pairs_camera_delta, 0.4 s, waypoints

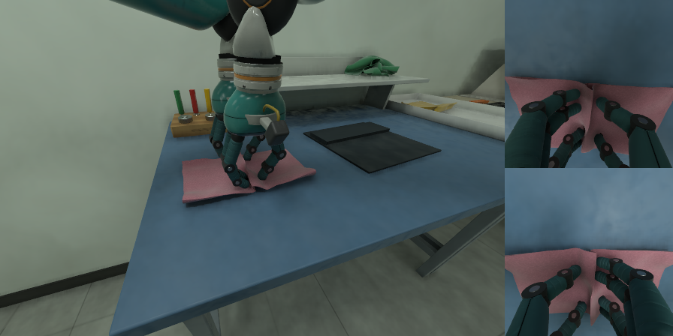R 0 13 306, -4 80 60, -93 18 -31, 19, tips 0 -20 145, 12 18 146, -12 15 147. L -29 -27 365, 0 86 51, 93 -18 31, 21, tips 0 19 145, 12 -20 146, -12 -18 147. Base. Head 0 34. Camera 1051, 0 -83 -56

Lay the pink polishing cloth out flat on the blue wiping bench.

R: position x=+0 y=+2 z=+1 rotation rx=-0.2 ry=-0.1 rz=+0.1 grip=-19 thumb thumb_x=+0 thumb_y=+8 thumb_z=+0 index index_x=+0 index_y=-6 index_z=+0 middle middle_x=+0 middle_y=-8 middle_z=+0 | L: position x=+0 y=+1 z=+1 grip=-13 thumb thumb_x=+0 thumb_y=-8 thumb_z=+0 index index_x=+0 index_y=+5 index_z=+1 middle middle_x=+0 middle_y=+8 middle_z=+0 | base forward=+0 left=+0 turn_left=+0.0 | head pan=+0.0 tilt=-0.1
